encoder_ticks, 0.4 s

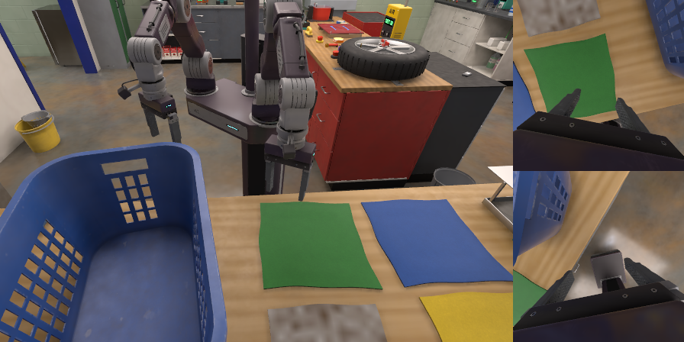R joints -34 30 83 0 67 34, 405 46 1108, 0 0 -100, 0 -100 0, 110. L joints 45 22 101 1 55 -29, 329 455 1083, 3 2 -100, 29 -96 -1, 77. Torso joints 737. Camera 779 731 1570, -60 -50 -63, -65 76 1
1661,2384,2994,2048,2814,2434,110,2564,2303,3196,2057,2669,1721,77,737

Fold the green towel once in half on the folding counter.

1662,2385,2994,2048,2814,2434,110,2541,2384,3092,2053,2657,1937,62,737
